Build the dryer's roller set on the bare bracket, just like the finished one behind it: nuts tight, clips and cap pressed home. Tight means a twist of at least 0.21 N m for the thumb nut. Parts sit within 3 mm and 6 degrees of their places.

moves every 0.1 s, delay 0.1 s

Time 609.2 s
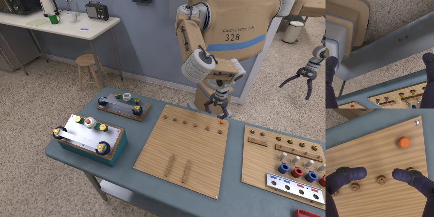C545 R576678409499600500573501432034t500474630i500525631e537585385 L698667449481597483566500425126t500575646i500426647e732571503

R520508499
R516507500
R511505500
R507502500
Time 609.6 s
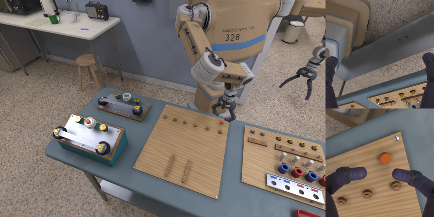C545 R585681409500600501572501431034t500474630i500525631e543587386 L698667449481597483566500425126t500575646i500426647e732571503

R503500501
hold
hold
hold
hold
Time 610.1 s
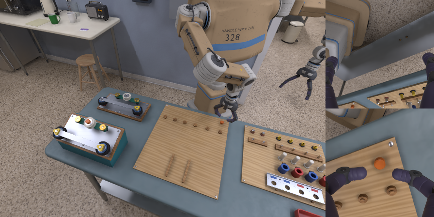C545 R586682409500600500572500431034t500474630i500525631e544588387 L698667449481597483566500425126t500575646i500426647e732571503

R498499500
R497499500
hold
hold
hold
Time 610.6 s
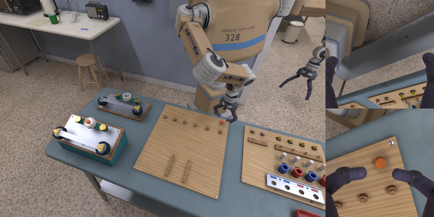C545 R586682408500600500572500431034t500474630i500525631e544588387 L698667449481597483566500425126t500575646i500426647e732571503

R498502500
R498505500
R498508500
R498509500
R499509500
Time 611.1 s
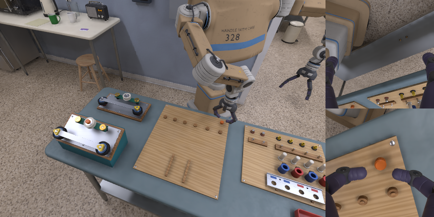C545 R586686408500600500572500431034t500474630i500525631e543590387 L698667449481597483566500425126t500575646i500426647e732571503

R499509501
R499508501
R499505501
R499502500
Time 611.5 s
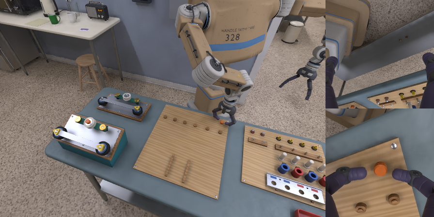C545 R586690408500600500572500431034t500474630i500525631e544593388 L698667449481597483566500425126t500575646i500426647e732571503

hold
R498499501
hold
hold
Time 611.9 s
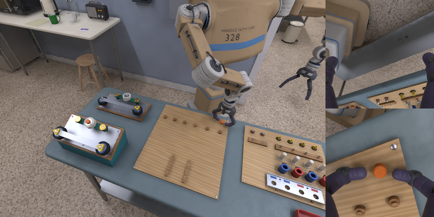C545 R586690408500600500572500431034t500474630i500525631e543593388 L698667449481597483566500425126t500575646i500426647e732571503

R499501501
R499503501
R499502500
R499501500
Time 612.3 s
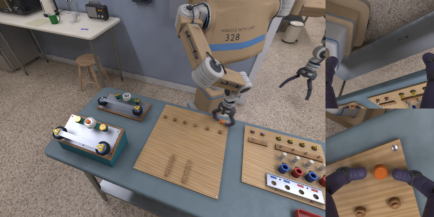C545 R586691408500600500572500431034t500474630i500525631e544594389 L698667449481597483566500425126t500575646i500426647e732571503

R499500500
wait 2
Rt500507500i500495500
hold
Ri500495500
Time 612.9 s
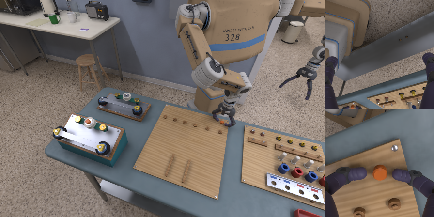C545 R586691408500600500572500431029t500477630i500523630e544594389 L698667449481597483566500425126t500575646i500426647e732571503

Ri500495500
Rt500501500i500495500
Rt500496500i500495500
Rt500496500i500495500
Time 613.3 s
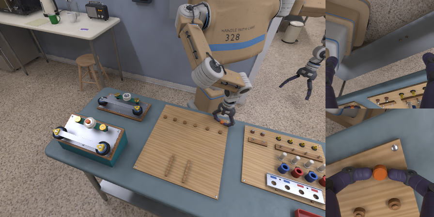C545 R586691408500600500572500431019t500481630i500516630e544594389 L698667449481597483566500425126t500575646i500426647e732571503

Ri500495500
Ri500495500
Ri500495500
Ri500495500
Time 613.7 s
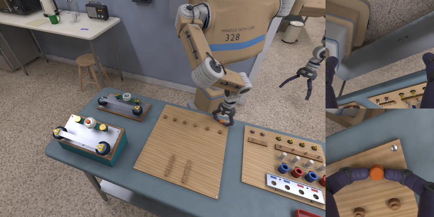C545 R586691408500600500572500431018t500477630i500511631e544594389 L698667449481597483566500425126t500575646i500426647e732571503

Rt500504499i500498499
Rt500507498i500497497
hold
Ri500495497
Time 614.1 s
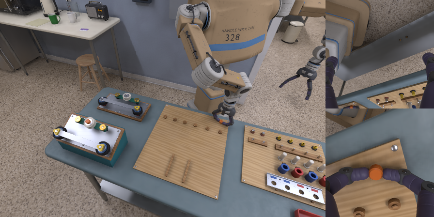C545 R586691408500600500572500431015t500480630i500512630e544594389 L698667449481597483566500425126t500575646i500426647e732571503

hold
Rt500504499
hold
hold
R499496501e504495500
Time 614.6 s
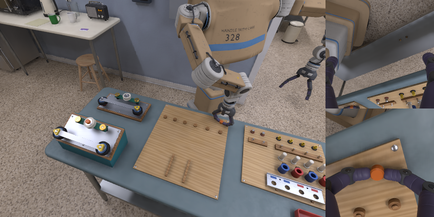C545 R586691408500600500572500431015t500480630i500512630e544594389 L698667449481597483566500425126t500575646i500426647e732571503

R499494501
R499492500
R499491500
R499490501
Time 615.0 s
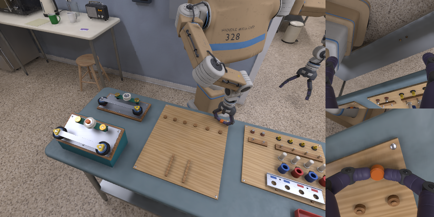C545 R586688408500600500572500431015t500480630i500512630e544591388 L698667449481597483566500425126t500575646i500426647e732570502

R498492501
R499495501
hold
hold
